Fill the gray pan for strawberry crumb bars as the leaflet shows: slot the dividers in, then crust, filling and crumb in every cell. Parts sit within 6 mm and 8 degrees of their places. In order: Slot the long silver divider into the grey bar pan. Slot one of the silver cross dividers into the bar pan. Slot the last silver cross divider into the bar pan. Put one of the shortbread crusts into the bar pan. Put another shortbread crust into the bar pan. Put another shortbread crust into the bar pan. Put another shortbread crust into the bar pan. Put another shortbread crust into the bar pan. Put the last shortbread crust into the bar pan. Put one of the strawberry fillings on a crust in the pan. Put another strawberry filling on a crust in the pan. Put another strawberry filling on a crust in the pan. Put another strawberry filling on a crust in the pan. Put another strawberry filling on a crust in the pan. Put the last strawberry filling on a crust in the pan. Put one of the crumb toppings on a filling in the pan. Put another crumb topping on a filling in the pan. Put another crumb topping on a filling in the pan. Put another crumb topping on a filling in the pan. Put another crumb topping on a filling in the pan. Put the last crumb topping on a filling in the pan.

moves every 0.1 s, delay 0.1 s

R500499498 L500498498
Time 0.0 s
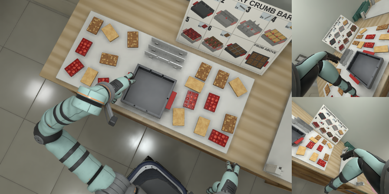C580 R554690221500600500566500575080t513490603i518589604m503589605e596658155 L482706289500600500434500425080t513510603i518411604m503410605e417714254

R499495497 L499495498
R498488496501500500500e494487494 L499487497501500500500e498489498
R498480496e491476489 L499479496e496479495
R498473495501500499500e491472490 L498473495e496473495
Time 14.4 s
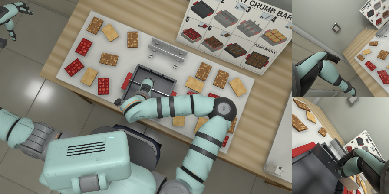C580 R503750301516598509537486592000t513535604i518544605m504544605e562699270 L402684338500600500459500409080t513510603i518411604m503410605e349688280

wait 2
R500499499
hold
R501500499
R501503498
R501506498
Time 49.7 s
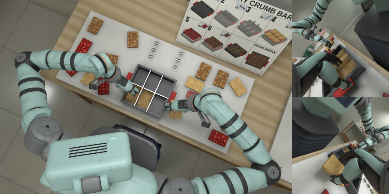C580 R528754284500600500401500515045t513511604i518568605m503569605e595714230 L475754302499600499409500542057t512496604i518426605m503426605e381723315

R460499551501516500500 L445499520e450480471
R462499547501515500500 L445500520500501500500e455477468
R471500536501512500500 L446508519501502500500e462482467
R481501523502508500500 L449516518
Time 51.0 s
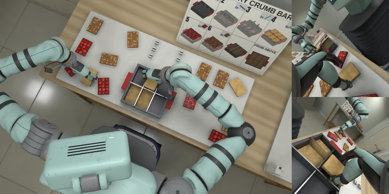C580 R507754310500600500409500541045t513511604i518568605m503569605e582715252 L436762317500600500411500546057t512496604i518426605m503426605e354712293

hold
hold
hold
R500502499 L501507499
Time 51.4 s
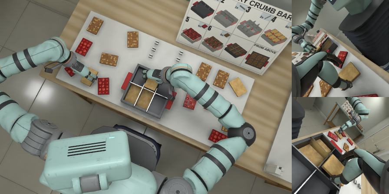C580 R508755310500600500409500541045t513511604i518568605m503569605e582716252 L436763317500600500411500546057t512496604i518426605m503426605e354712293

R500506499501499500500 L501514499
R500506499 L501513499
R500504498 L501509498
R501502498 L500504498
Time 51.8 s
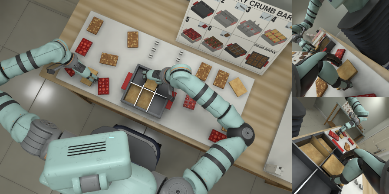C580 R508758310500600501409500541045t513511604i518568605m503569605e582718251 L436768317500600500411500546057t512496604i518426605m503426605e355716293

hold
hold
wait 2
Rt500514498i499490499m501495500 L501498499
R500499499500500499500 L502498499
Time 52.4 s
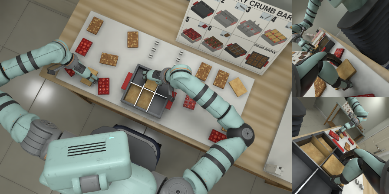C580 R508758310500600501409500541045t513510604i518568605m503568605e582718251 L436768317500600500411500546057t512496604i518426605m503426605e355717293

hold
hold
hold
Rt500507500i500495500m500498500 L500499498t500494500i500505500m500505500
R501499498t501500500i500500501m500499500 L500499498500499500500
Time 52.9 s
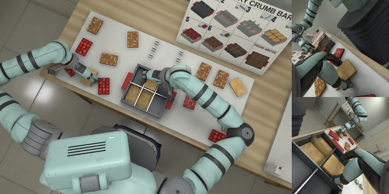C580 R508758310501600501409500541045t512510604i518568605m504568605e582717252 L437769317500600500411500546055t512495604i518427605m503427605e355717293

R501498498t500499500i500501500m500501500 Li500505500m500505500
Rt500499500i500502500m500502500 L501497499t500499500i500501500m500502500
Rt500499500i500502499m500503500 L503488499t501495500i500503500
R501496499t500498500i500503500m500503500 L508478498t501489499i500506499m500503499
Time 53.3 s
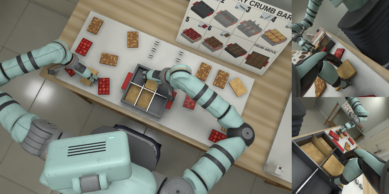C580 R508757310501600501409500541049t513508604i518570605m504570605e582717251 L437767317500600500411500545048t512491604i518431605m503430606e355716294

R503491499t500492500i500508500m500509500 L524469497t501486498i500509499m500504499
R508488498t500487500i500513500m500513500 L541465497500499500500
R522490498500501501500t500486500i500513500m500514500 L554474497t500486498i499510499m500506499
R538495498 L561487497500498500500
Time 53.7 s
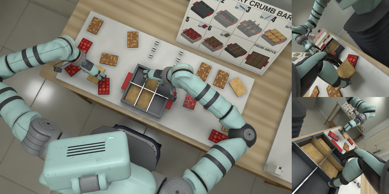C580 R512754310501600501409500541075t513496604i518583605m503583605e584715249 L453755316500600500410500544045t513489604i518432605m503431605e365717305

R549498498500502500500i500503500m500504500 L564495496
R555498498i500501500 L563497495501498499500
R557498497499502500500 L562498495
R555501497 L558499495
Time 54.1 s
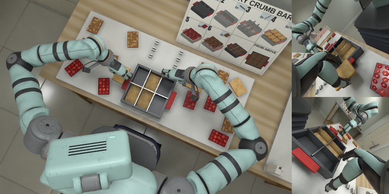C580 R536753310500600500410500543080t513492604i518587605m503587605e592714237 L480753315499600500409499542045t512489604i517432605m503431605e390723319

R550508498500501500500 L545501496500499499500
R542515498500502500500 L529502498
R526518498 L514501499501499499500
R510515499
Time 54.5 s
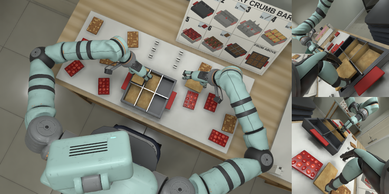C580 R554760309499600500411499545080t513492604i518587605m503587605e594717231 L495754314499600500409499541045t512489604i517432605m503431605e404725323

R501508499
L498499499
L499499499500500499500
hold
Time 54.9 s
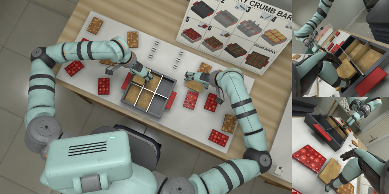C580 R555762309500600500411500545080t513492604i518587605m503587605e594718230 L495754314500600500409500541045t512489604i517432605m503431605e404725323

hold
hold
R499498500 L498499499
R498498500
hold
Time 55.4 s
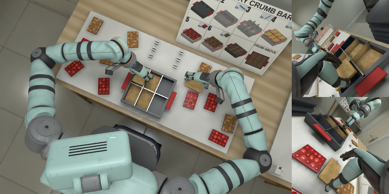C580 R555762309500600500411500545080t513492604i518587605m503587605e594718231 L495755314500600500409500541045t512489604i517432605m503431605e403726322

hold
hold
R499507499 L499502500501500500500
R499515499 L498506499502500500500
R499514499 L498506499e500509497
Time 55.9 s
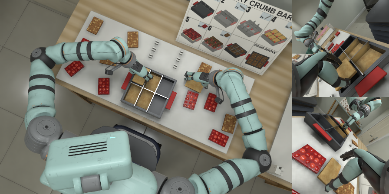C580 R554765309500600500411500545080t513492604i518587605m503587605e594720230 L495756314500600501409500541045t512489604i517432605m503431605e403727322

R499509499 L499504499
L499502499
R500500499
hold
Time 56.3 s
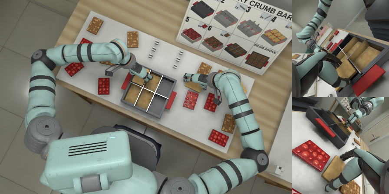C580 R554768309500600500411500545080t513492604i518587605m503587605e593721230 L494757314500600502409500541045t512489604i517432605m503432605e403728321

hold
R499499499t500506501i500497501m500498500 L500500499t500489499i500507500m500504500
Rt500508501i500495501m500495500 L500499499t500496500i500502500m500501500
R499499499i500496500 Lt500501500i500499500m500499500
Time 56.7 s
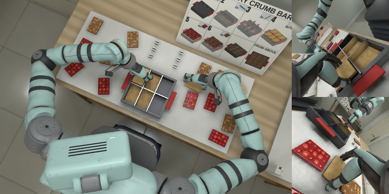C580 R554769309500600500411500545076t513496605i518584606m503585605e593722230 L494757314500600502409500541046t512490604i517432605m503431605e403728321

R499497499t500501500m500495500 Lt500501500i500499500m500499500
R499489499t500502500i500501500m500499500 L500498500t500501500i500498500m500498500
R498478499500502500500t500508501i500497501m500499500 L499496499t500502500i500497500m500497500
R491468498500510500500t500514501i499493502m500497500 L499492499t500504500i500496500m500495500
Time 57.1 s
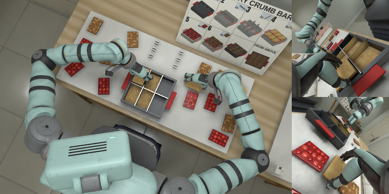C580 R554763309500600500412500548073t513498605i518584606m503584605e594719230 L494757314500600502409499541051t512493604i517429605m503429605e403728322

R484463497500520500500t500515501i499491501m500495500 L496488501m500497500
R477474496500530499500i500491501m500493500 L483490508
R471488495500537500500i500491501 L469494517
R467495495500539501500t500514501 L455497526500501500500
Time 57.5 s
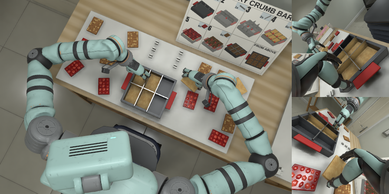C580 R545754308501600500438501579071t513499605i518583606m503583605e597710227 L488754318500600502409500541056t512495604i517426605m503426605e397725321

R467497495500540501500 L445499533
R468498495500540500500 L440499536499501500500
R469498495500541500500 L440499536499502500500
R469498496501541501500 L441499535
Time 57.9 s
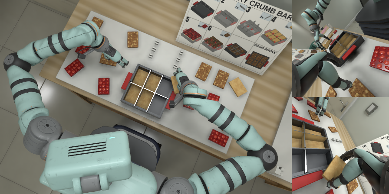C580 R531754306500600499495501600071t512499605i518582606m503583605e592707238 L463754334501600501410501543056t512496604i517426605m503426605e378720314

R471498496501538500500 L441501535499501501500
R478500496500529499500 L441508535499501502500
R486502497500519499500 L444516532500502502500
R494501498500510500500 L458517524
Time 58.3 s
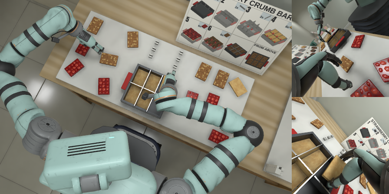C580 R521754305500600500538500592071t512499605i518582606m503583605e582704254 L437757349501600500411501545056t512496604i517426605m503426605e369717308

L473515515
L487508507
hold
hold
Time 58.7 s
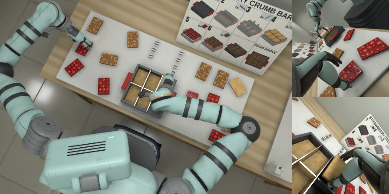C580 R521755305500600500541500591071t512499605i518582606m503583605e581703255 L430762353500600500411500545056t512496604i517426605m503426605e368718307

L500499498500500500500
hold
hold
L501498499
R501499498
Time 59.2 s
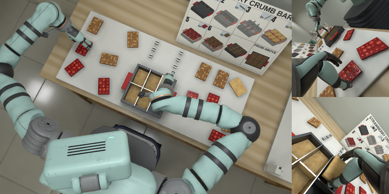C580 R521755305500600500541500591071t512499605i518582606m503583605e581703255 L429762353500600500411500545056t512496604i517426605m503426605e368718307

R501499497
R501499498
hold
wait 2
R500502497501501503500
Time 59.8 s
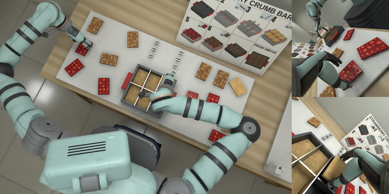C580 R521755304500600500541500591071t512499605i518582606m503583605e581704255 L429762353500600500411500545056t512496604i517426605m503426605e368718307

R500505497503501506500
R501506497
R501505498
hold
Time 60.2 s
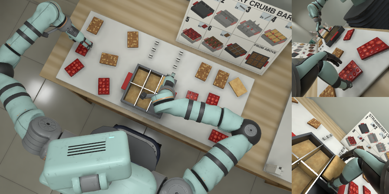C580 R521757304495600503541500591071t512499605i518582606m503583605e583707253 L430762353500600500411500545056t512496604i517426605m503426605e368718307

hold
hold
Rt502515501
Rt501511501i500494501m500496500
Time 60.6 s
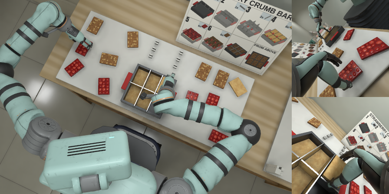C580 R521758304495600503541500591071t512499605i518582606m503583605e582707253 L429762353500600500411500545056t512496604i517426605m503426605e368718307

Rt500504500i500498500m500499500
Rt499499500i500501500m500501500
R500497499t499499500i500501500m500501500
Rt500498500i500502500m500502500
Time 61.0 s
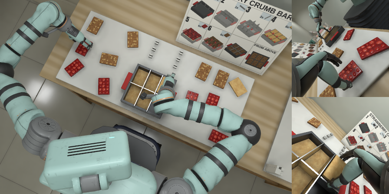C580 R521758304495600503541500591074t512497604i518584605m503584605e582707253 L430762353500600500411500545056t512496604i517426605m503426605e368718307

Rt500498500i500502500m500503500
R501497498t500497500i500503500m500503500
R503492498t500496500i500501500
R508488499500502500500
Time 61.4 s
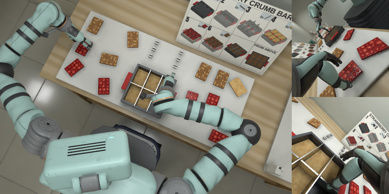C580 R521756304495600503541500591080t512493604i518587605m503587605e583706252 L429762353500600500411500545056t512496604i517426605m503426605e368718307

R523490499500505500500
R539494499500509500500
R551497499499511499500
R557499500499513499500
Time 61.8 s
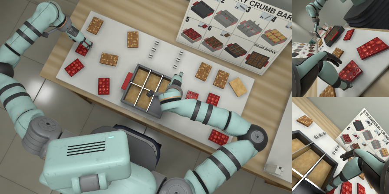C580 R533754304495600503550500587080t512492604i518587605m503587605e590703243 L429762353500600500411500545056t512496604i517426605m503426605e368718307

R559499500499513499500
R559498501499513498500
R559499501499513498500
R559499500500513498500
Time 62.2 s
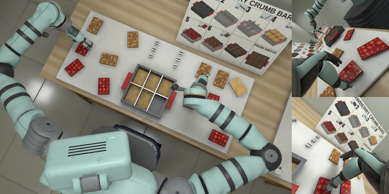C580 R563754305497600501568501573080t512492604i518587605m503587605e596701230 L430762353500600500411500545056t512496604i517426605m503426605e368719307

R559498500500514499500
R559500500499514499500
R558508500499513498500
R555515501500512498500
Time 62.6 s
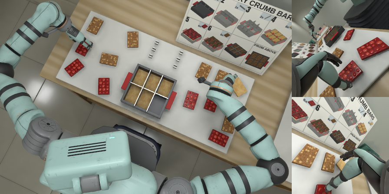C580 R586754306498600500580501560080t512492604i518587605m503587605e598701223 L430762353500600500411500545056t512496604i517426605m503426605e368719307

R542517500500509499500
R527515500500506499500
R513509500500503499500
hold
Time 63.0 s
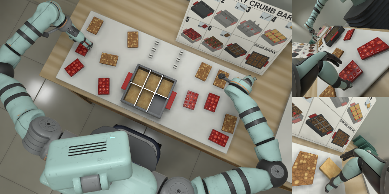C580 R602762306499600500587501550080t512492604i518587605m503587605e598704222 L430762353500600500411500545056t512496604i517426605m503426605e368718307

hold
hold
hold
hold
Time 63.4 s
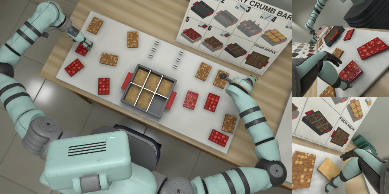C580 R602762306500600500587500549080t512492604i518587605m503587605e598704222 L430762353500600500411500545056t512496604i517426605m503426605e368718307

hold
R499498500
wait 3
R499499498t500505500i500495500m500494500
Rt500510500i500490500m500488500
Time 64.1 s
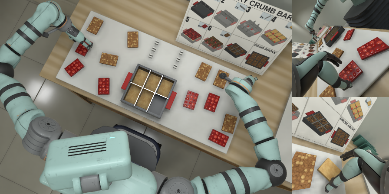C580 R602762307500600500587500550080t512492604i518585606m503586605e598704222 L430762353500600500411500545056t512496604i517426605m503426605e368718307

R500502498t501511501i500489500m500488501
R500505498t500508499i500496499m500495500
R500508499t500497499i500499500
R500511499t500502500i500495500m500496499
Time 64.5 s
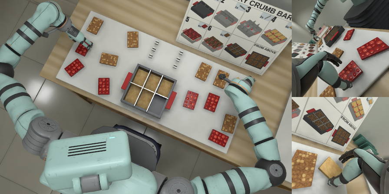C580 R602765306500600500587500550061t513502605i518576605m503576605e598706222 L430762353500600500411500545056t512496604i517426605m503426605e368718307

R499510499t500501500i500498500m500499500
R500507499t500507500i500496500m500499500
R500503499t500500499i500501500
Rt500500499
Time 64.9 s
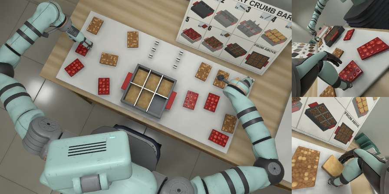C580 R602768306500600500587500550054t513506605i518572605m503574605e598708223 L430762353500600500411500545056t512496604i517426605m503426605e368718307

Rt500499500i500502500
hold
Rt500504500i500497500m500497500
R500499499t500505500i500495500m500495500
R500500499t500505500i500495500m500495500
Rt500505500i500495500m500495500
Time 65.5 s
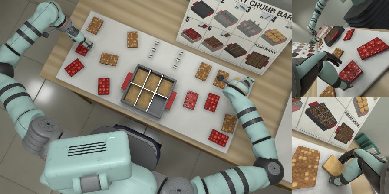C580 R602769306500600500587500550049t513509604i518570605m503570605e598708223 L430762353500600500411500545056t512496604i517426605m503426605e368718307

R500497498t500502500i500499500m500499500
R499488498t500507500i500496500m500499500
R497478498501499500500t501513499i500493500m500498500
R487468496500491500500t501514498i500491499m500496499
